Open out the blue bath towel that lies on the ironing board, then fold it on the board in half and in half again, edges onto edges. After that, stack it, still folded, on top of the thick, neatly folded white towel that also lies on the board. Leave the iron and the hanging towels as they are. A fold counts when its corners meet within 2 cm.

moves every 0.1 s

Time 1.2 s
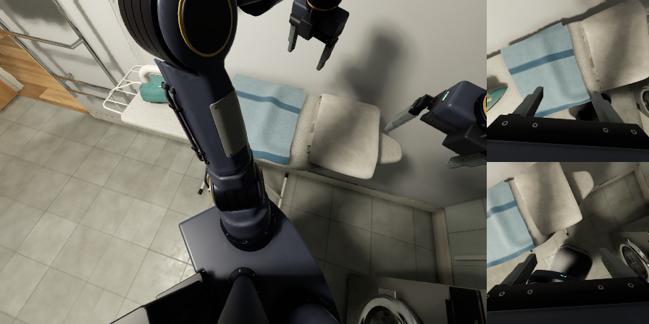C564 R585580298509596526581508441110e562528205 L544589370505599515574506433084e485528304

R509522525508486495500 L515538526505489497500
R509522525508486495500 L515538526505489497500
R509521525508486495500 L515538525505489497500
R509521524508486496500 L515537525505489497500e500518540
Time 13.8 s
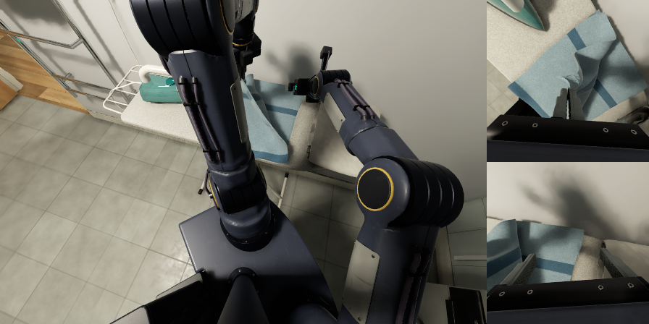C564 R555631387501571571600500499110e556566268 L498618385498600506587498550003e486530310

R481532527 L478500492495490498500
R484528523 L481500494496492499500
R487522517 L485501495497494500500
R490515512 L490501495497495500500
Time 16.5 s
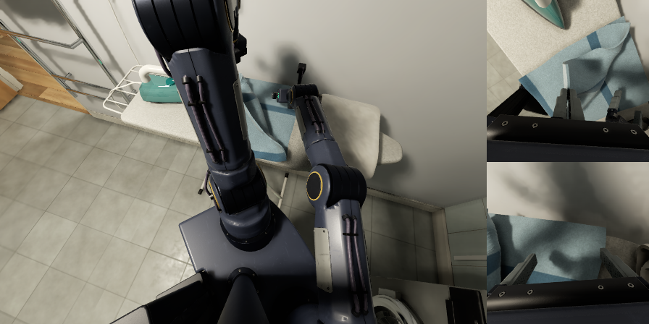C564 R547652399501571571600500499110e548599281 L490618383500600500580501561003e486530310

R499516501
R500508500
R500503499
hold
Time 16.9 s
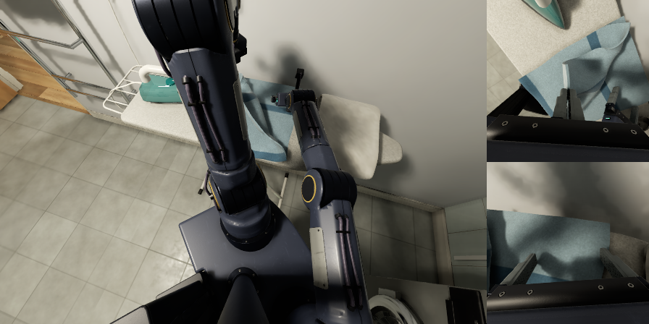C564 R548658401501570571600500498110e547604281 L490618383500600500580501561003e486530310

hold
hold
R499502498
R499503498
R499504497
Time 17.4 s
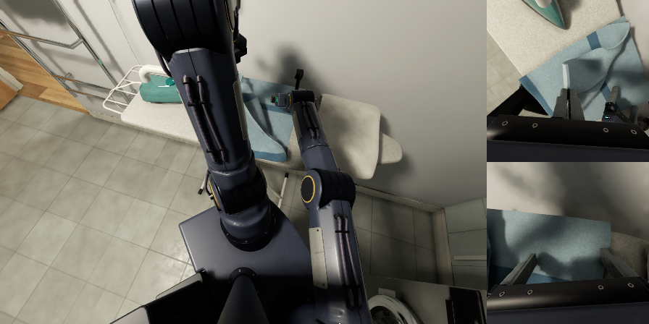C564 R547659401501571571600500498110e547605281 L490618383500600500580501561003e486530310

R500503498
hold
R500502498
hold
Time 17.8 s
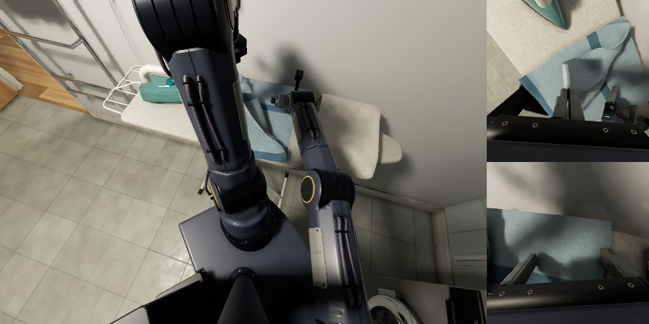C564 R547659401501570571600500499110e547605281 L490618383500600500580501561003e486530310

hold
R500502498500500500490
R500503498500500500490
R500503498500500500490
R500504498
R500504497499500500490
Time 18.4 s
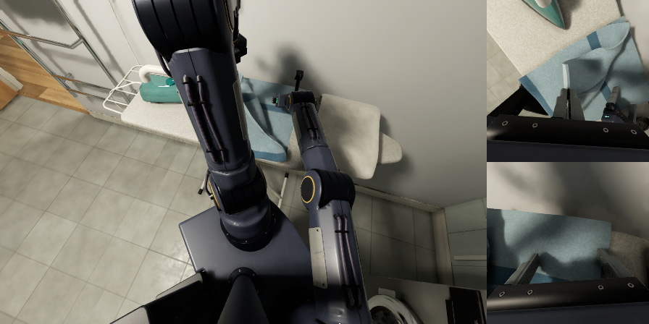C564 R547659401501570571600500498094e547606282 L490618383500600500580501561003e486530310

R500504497499500500490
R499505497500500500490
R499505497500500500490
R499505497499500500490
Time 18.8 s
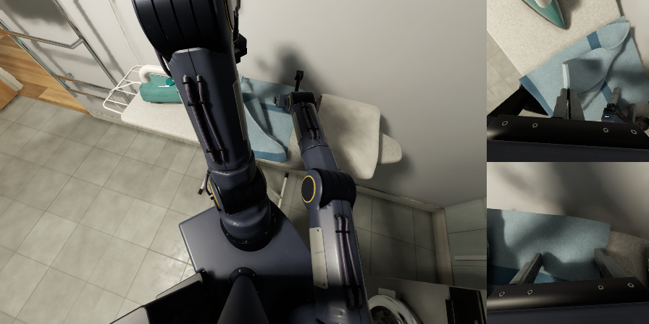C564 R547659401501570572600500498083e547605282 L490618383500600500580501561003e486530310

hold
R499505497499500500490
R499505497499500500490
R499505497499500500490
hold
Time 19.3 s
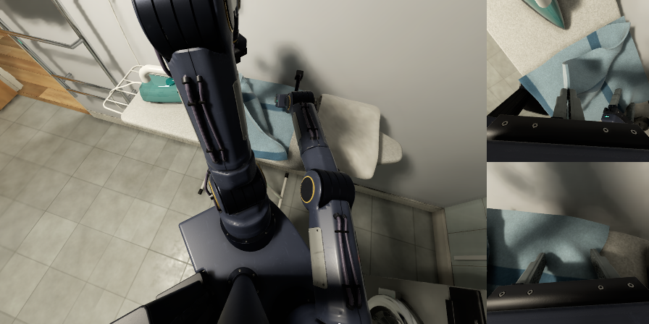C564 R547659401501570571600500498073e547606282 L490618383500600500580501561003e486530310

R500505497499500500490
R500505497499500500490
R500506497499500500490
R499506497499500500490
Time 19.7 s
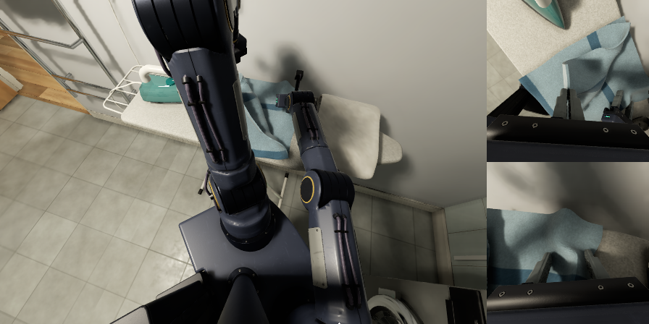C564 R548659401501570571600500498057e547606282 L490618383500600500580501561003e486530310

R499505497499500500490
R500505497499500500490
R500506497499500500490
R499506497499500500490
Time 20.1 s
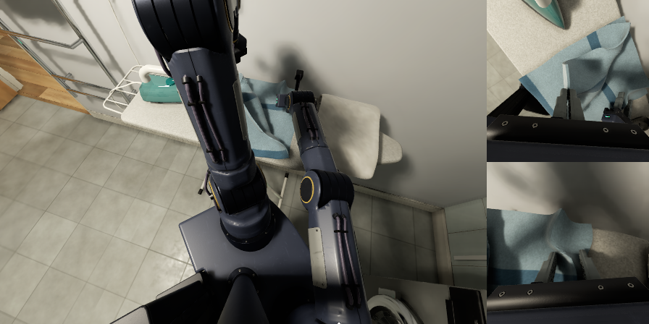C564 R548659401501570571600500498036e547606282 L490618383500600500580501561003e486530310

R499505497500500500490
R499506497500500500490
R500505497499500500490
R500505497499500500490
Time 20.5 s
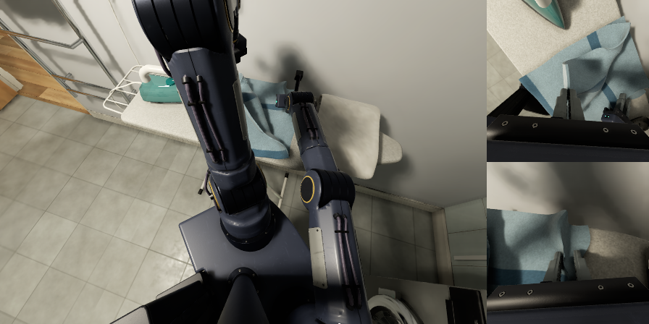C564 R548659401502570572600500498018e547606282 L490618383500600500580501561003e486530310

R499506497499500500491
R499505497499500500491
R498506497499500500494
R498506497499500500494
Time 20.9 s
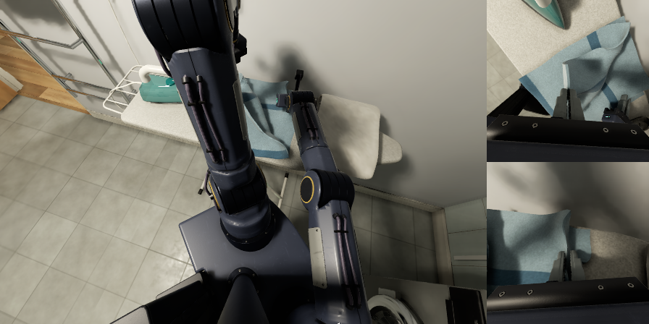C564 R548659401502570572600499498008e547606282 L490618383500600500580501561003e486530310

hold
R497506496
hold
hold
